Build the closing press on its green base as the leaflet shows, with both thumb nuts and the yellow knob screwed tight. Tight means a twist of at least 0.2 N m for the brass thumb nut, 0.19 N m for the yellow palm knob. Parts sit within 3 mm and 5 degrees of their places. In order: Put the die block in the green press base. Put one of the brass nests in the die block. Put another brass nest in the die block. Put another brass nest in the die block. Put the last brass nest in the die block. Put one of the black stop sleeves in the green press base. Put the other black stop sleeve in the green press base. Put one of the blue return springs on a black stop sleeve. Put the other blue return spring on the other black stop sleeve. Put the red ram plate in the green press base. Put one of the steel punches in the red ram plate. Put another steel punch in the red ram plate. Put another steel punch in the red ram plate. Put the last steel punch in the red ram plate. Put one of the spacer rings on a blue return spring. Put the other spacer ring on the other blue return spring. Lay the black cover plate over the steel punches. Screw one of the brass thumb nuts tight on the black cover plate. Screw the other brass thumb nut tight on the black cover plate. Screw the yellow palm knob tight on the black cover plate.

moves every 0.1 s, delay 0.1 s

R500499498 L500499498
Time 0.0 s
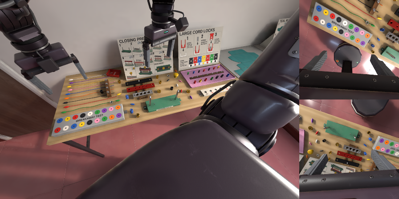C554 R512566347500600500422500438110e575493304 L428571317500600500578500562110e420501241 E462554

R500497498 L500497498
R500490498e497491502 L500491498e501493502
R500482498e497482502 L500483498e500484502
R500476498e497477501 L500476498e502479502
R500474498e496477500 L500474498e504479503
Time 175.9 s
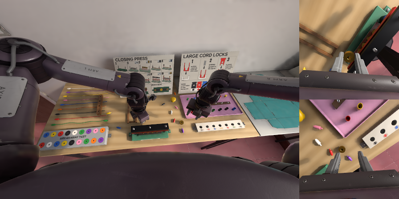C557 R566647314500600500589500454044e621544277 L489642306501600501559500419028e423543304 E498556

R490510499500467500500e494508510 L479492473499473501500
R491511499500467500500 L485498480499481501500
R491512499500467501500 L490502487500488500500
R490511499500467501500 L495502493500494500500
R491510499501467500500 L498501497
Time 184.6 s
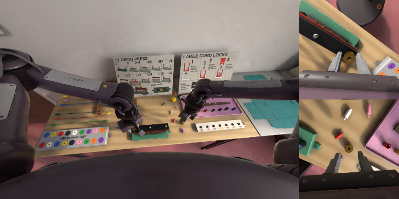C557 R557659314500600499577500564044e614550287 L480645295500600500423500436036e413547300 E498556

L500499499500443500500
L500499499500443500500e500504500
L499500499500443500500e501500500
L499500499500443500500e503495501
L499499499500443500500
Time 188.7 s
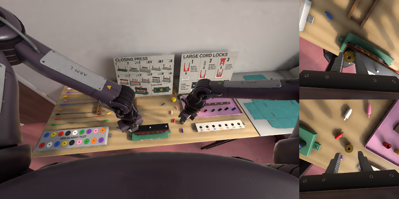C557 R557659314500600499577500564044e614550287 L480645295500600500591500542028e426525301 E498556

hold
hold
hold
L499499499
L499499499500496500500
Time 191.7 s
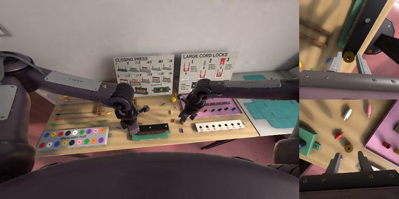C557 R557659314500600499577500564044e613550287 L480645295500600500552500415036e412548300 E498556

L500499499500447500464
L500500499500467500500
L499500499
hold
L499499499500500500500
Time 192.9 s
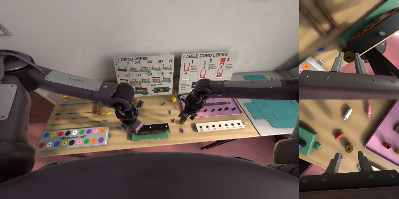C557 R557659314500600499577500564044e614550287 L480645295500600500573500431027e413547300 E498556

L500499498500558500500
L500499498500558500500e505489501
L500499498500557500500
L500499498500557500500e507488501
L500499498500557500500
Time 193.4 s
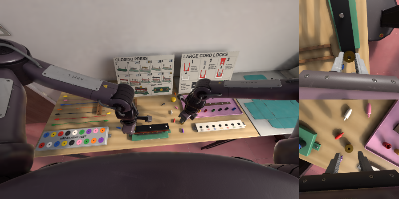C557 R557659314500600499577500564044e614550287 L480645295500600500473500404027e415541301 E498556

L500499498500557500500
L500499498500557500500e507488500
L500499498500557500500
L500499498500557500500
L500499498500557500500e510487500
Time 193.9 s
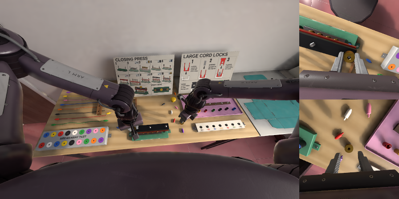C557 R557659314500600499577500564044e614550287 L480645295500600500402500479027e419534301 E498556

L500499498500557501500
L500499498500557501500
L500499498500557500500
L500499498500558500500e503497500
L500499498500557500500
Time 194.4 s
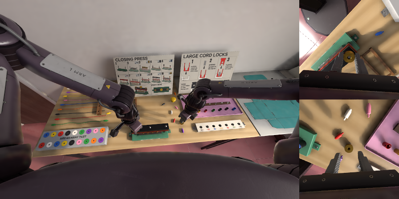C557 R557659314500600499577500564044e614550287 L480645295500600500435500576027e424528301 E498556

L500499498500557500500e499501500
L500499498500557500500
L500499498500557500500e498503501
L500499498500557500500e498504501
L500499498500557500500
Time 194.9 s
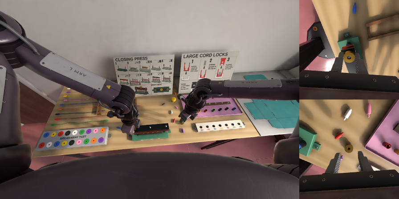C557 R557659314500600499577500564044e614550287 L480645295500600500537500593027e424528301 E498556

L500499498500558500500
L500499498500554500515
L500499499500533500509
L500499499500511500500
hold
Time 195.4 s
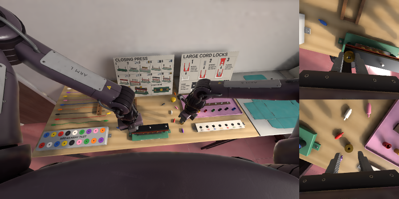C557 R557659314500600499577500564044e614550287 L480645295500600500597500525033e426525301 E498556

L499500499
hold
L499500499500496500500
L499499499500476500500
L499499499500454500500
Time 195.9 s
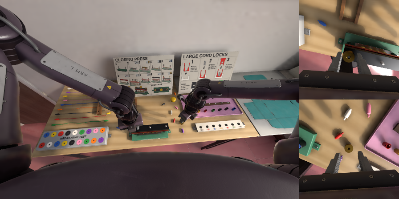C557 R557659314500600499577500564044e614550287 L480645295500600500597500526036e426525301 E498556

L499500499500445500500e491512501
L499500499500443500500
L499499499500443500500
L499500499501443500500
L500500499501443500500e494512501
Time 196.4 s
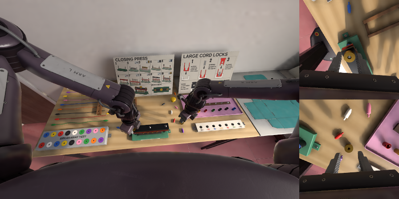C557 R557659314500600499577500564044e614550287 L480645295500600500532500595036e421531301 E498556

L500500499500443500500
L499499499500443500500
L499499499500443500500e492511499
L499500499500443500500
L500500499500443500500
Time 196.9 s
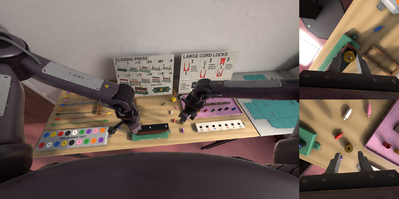C557 R557659314500600499577500564044e614550287 L480645295500600500431500573036e417538301 E498556

L500499499501443500500e496510500
L499500499501443500500
L499500499500443500500
L499500498500443500500
L500499499500443500500e497508499
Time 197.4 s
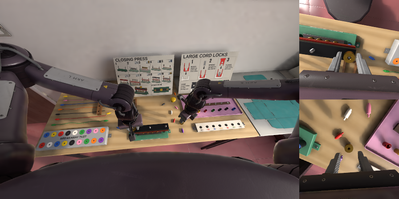C557 R557659314500600499577500564044e614550287 L480646295500600500404500473036e414545301 E498556

L500500499500443500500
L500499499500443500500
Re499500502 L499499499500443500500e500501500
Re499501502 L499500499500443500500e502495501
L500500499500443500500
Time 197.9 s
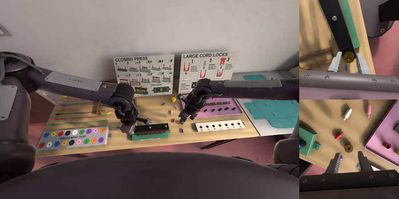C557 R557659314500600499577500564044e614550287 L480645295500600500479500402036e412548300 E498556

Re499501502 L500500499500443500500e500502500
L499499499500443500500e503494501
L499499499500443500500
L499500499500447500464
L499500499500467500500
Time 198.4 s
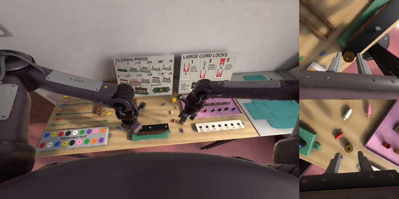C557 R557660314500600499577500564044e613551287 L480646295500600500576500436036e413549300 E498556

L499499499500488500500
hold
hold
hold
hold
hold
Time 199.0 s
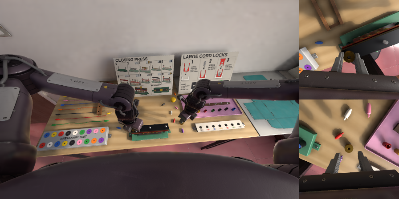C557 R557660314500600499577500564044e614551287 L480646295500600500592500461027e412551300 E498556

hold
hold
L501500498
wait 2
L501500498500524500500e501493501
L501500498500548500500
L501500498500557500500
L501500498500558500500e505489502
L501500498500558500500
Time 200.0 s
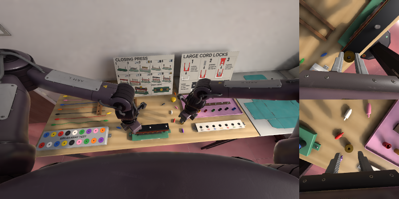C557 R557659314500600499577500564044e614550287 L480645295500600500557500418027e413547301 E498556

L501500498500558500500
L501500498500557500500e504490501
L501500498500557500500
L501500498500558500500e507487501
L501500498500558500500
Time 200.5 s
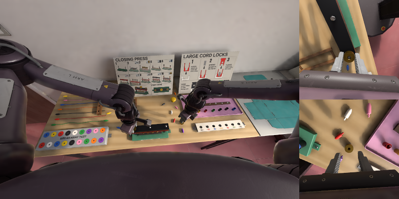C557 R557659314500600499577500564044e614550287 L480645295500600500454500411027e416541301 E498556

L501500498500558500500
L501500498499558500500e508488501
L501500497499557500500
L501500497500557500500
L501500497500558500500e510488501
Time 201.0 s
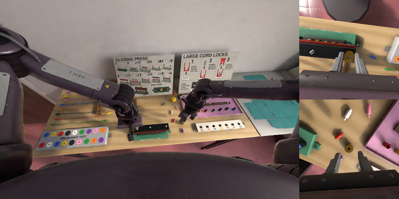C557 R557659314500600499577500564044e614550287 L480645295500600500400500499027e420534301 E498556

L501500498500558500500
L501500498500558500500e512486500
L501500498500558500500e507493500
L500500498500558500500e502499500
L500500498500557500500e502500500
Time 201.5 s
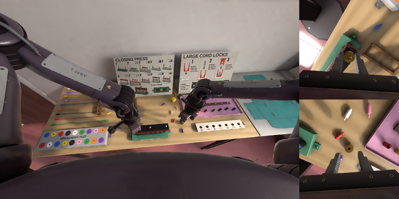C557 R557659314500600499577500564044e614550287 L480646295500600500453500588027e424528301 E498556

L500500498500558500500e500502501
L500500498500558500500
L500500498500557500500e499502500
L501500498500557500500
L501500498500557500500
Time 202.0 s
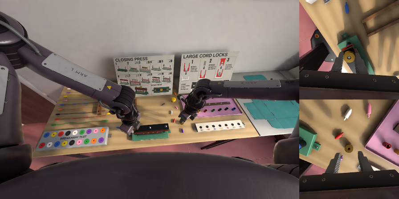C557 R557659314500600499577500564044e614550287 L480645295500600500556500583027e424528301 E498556

L501500498500553500514
L501500498500533500509
L501500498500512500500
hold
hold
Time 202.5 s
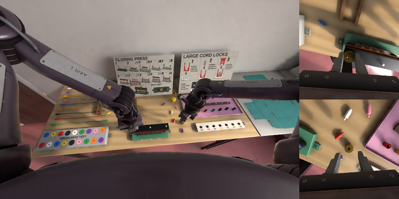C557 R557659314500600499577500564044e614550287 L480645295500600501597500525029e427524301 E498556

hold
L498499499500496500500
L498499499500476500500
L499500499500454500500
L499500499500445500500
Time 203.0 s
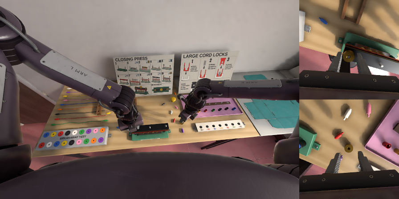C557 R557659314500600499577500564044e614550287 L480645295500600500592500539036e426525301 E498556

L499500499500444500500
L500500499500443500500
L500499499501443500500
L499499499501444500500e493511500
L499500499500444500500
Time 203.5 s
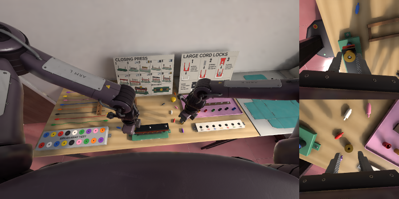C557 R557659314500600499577500564044e614550287 L480645295499600500511500599036e420534302 E498556

L499500499500443500500
L499500499500443500500e495511500
L500500499500444500500
L500499499501444500500
L499499499501443500500
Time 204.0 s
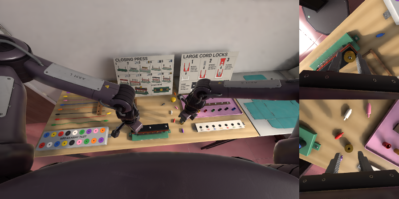C557 R557659314500600499577500564044e614550287 L480646295500600499418500557036e417540301 E498556

L499500499500443500500e496509499
L499500499500443500500
L500500499500443500500
L500500499500444500500
L499499499500444500500e496510498
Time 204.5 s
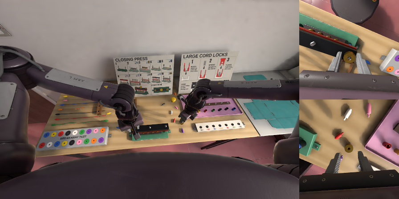C557 R557659314500600499577500564044e614550287 L480646295500600500411500454036e414546301 E498556

L499499499500444500500e498506499
Re498500503 L499500499500444500500e502496501
L500500499500443500500
L500499499500443500500e500505499
L499500499500444500500e501500500
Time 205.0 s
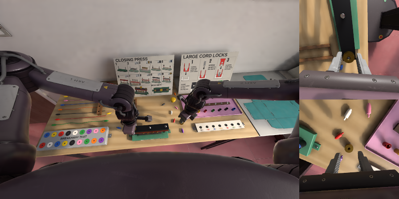C557 R557660314500600499577500564044e614551287 L480646295500600500498500400036e413549300 E498556

Re499501502 L499499499500444500500e502496501
L499499499500443500500
L499500499500447500464e499507500
L499500499500467500500
L500499499500489500500
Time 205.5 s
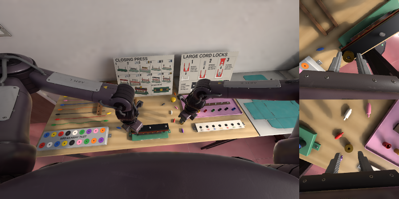C557 R557659314500600499577500564044e614551287 L480646295500600500586500449036e412550300 E498556

hold
hold
hold
L501500498500504499500
L501500498500522499500
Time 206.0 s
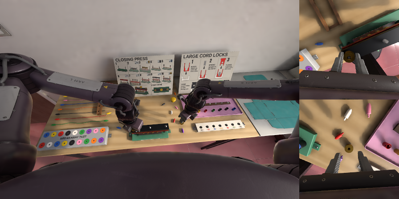C557 R557659314500600499577500564044e614550287 L480646295500600500591501458028e413550300 E498556

L501500498500542500500
L501500498500552500500e502492501
Re499500502 L501500498500554500500
L501500498500553500500
L501500498500553500500
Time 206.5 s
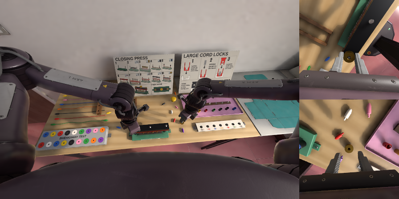C557 R557658314500600499577500564044e614550286 L480645295500600501540501408028e414546301 E498556

L501500498500554500500e504491501
L501500498499554500500
L501500498499554500500e505489501
L501500498500549500500
L501500498500531500500
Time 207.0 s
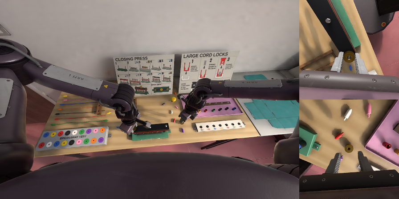C557 R557658314500600499577500564044e614550287 L480645295500600500445500417028e416541301 E498556

L501500498500512500500
hold
hold
L501500498500523500500
L501500498500546500500e505490501
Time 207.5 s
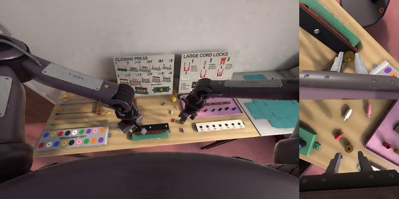C557 R557658314500600499577500564044e614550287 L480645295500600500424500435028e417539301 E498556

L501500498499554500500
L501500498499554500500
L501500498500554500500e509487501
L501500498500555500500
L501500498500555500500
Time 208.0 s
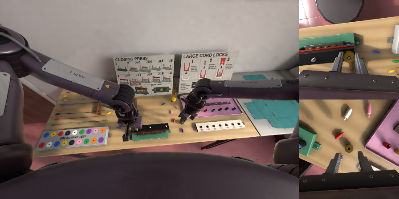C557 R557659314500600499577500564044e614550287 L480645295500600500401500512028e420534302 E498556

L501500498500555500500e509488500
L501500498500555500500
L501499498500555500500e503497500
L500499499500496500500e499501500
hold
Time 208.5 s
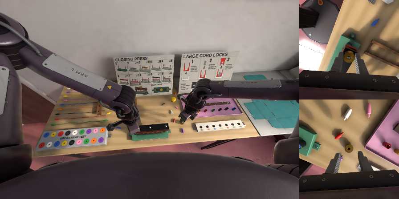C557 R557659314500600499577500564044e614550287 L480646295499600500467499594029e424529301 E498556

hold
hold
hold
L499500498500513500500
L499500498500527500500
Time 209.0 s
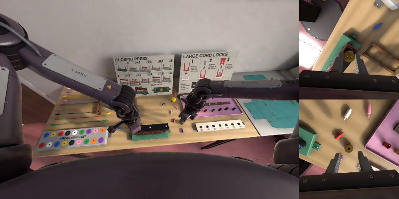C557 R557659314500600499577500564044e614550287 L480646295499600500447500585027e424529301 E498556

L500500499500534500500e498503501
L500500499500535500500
L500500499500534499500
L499499499500533500500
L499499499500534500500e496505500
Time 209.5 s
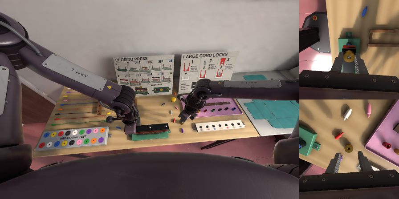C557 R557659314500600499577500564044e614550287 L480646295500600500505500600028e424528301 E498556

L499499499500532500514
L499500499500520500500
hold
hold
hold
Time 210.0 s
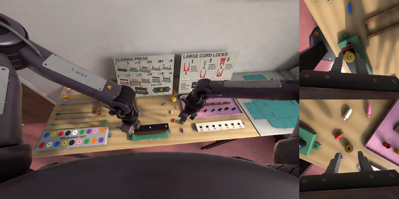C557 R557659314500600499577500564044e614550287 L480646295499600500540500592035e424529302 E498556

L499499499
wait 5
L499500499
hold
hold
R499507498 L497489500
R499516498 L494479500
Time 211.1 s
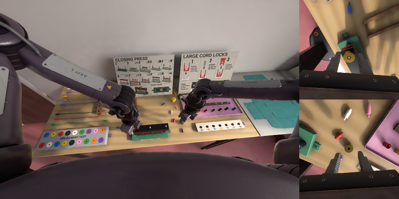C557 R557659314500600499577500564044e614550287 L480645295499600500540500592042e424529301 E498556

R499522497 L485479502
R499525497 L472486505
R499521498 L457493509e447512476
R499514499500500500460 L446498512e432530467
R499506499501500500460 L440500512e434534458
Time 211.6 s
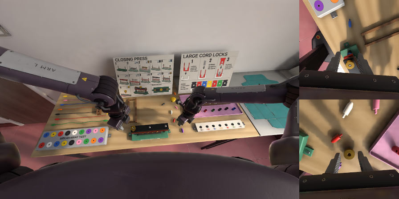C557 R557671313500600499577501564044e611556289 L465637299500600500540500592042e407525293 E498556

R499501499501500500460 L441500512500500500500e449524455
R500499499500500500500 L446500511e460519456
R501499499 L452499510e472515462
R501500499500500500467 L464499508
L476499506
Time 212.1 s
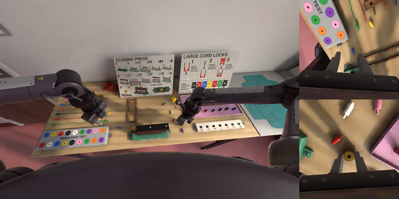C557 R558672314500600500577500564028e611557290 L436637305500600500540500592042e381539269 E498556

L489499503
L497499500
L500499499500500500500
hold
hold
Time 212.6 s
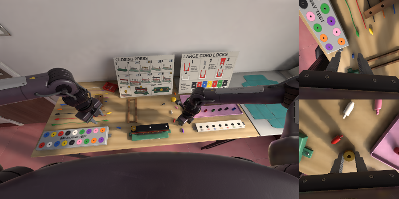C557 R557672314500600499577500564027e611557290 L432637307500600500540500591042e378540264 E498556

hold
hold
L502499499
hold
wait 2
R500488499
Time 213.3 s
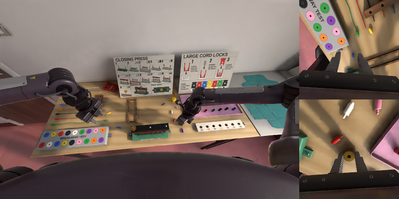C557 R557672314500600499577500564027e611557290 L432637307500600500540500591042e379540264 E498556

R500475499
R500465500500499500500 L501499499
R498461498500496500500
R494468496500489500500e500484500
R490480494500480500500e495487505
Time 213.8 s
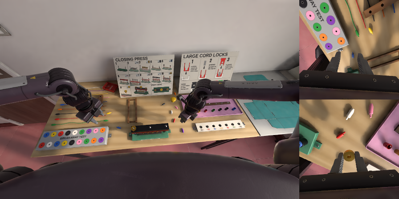C557 R557657313500600500574500567028e614551286 L432637307500600500540500591042e379540264 E498556

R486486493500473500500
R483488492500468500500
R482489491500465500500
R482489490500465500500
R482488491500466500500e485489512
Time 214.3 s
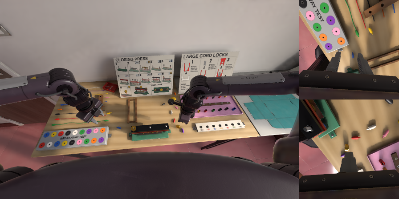C557 R548650309500600500526500597000e611546290 L432637307500600500540500591042e379540264 E498556

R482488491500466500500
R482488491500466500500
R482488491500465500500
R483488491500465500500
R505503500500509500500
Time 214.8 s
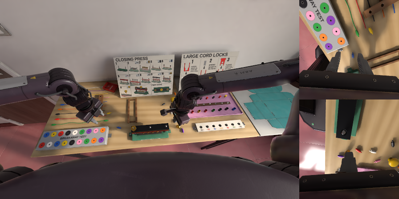C557 R539644305500600500467500594000e603540296 L432637307500600500540500591042e379540264 E498556

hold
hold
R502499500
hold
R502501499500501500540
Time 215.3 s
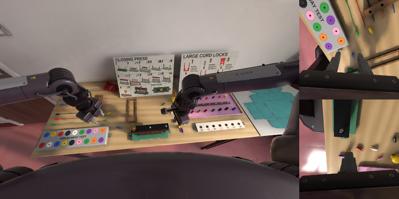C557 R540644306500600500475500597000e604541295 L432637307500600500540500591042e379540264 E498556

R508506499500501500540
R516512500500500500540
R522518500500500500540
R524520499500500501540
R520516499500500501536e515514487
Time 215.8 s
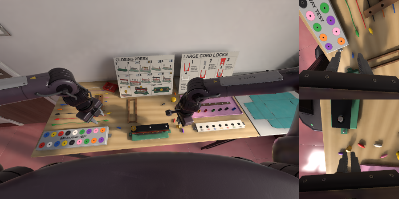C557 R546650306501600500475500597007e609544292 L432637307500600500540500591042e379540264 E498556

R513510500e510512491
R506504499
hold
R500499499
hold
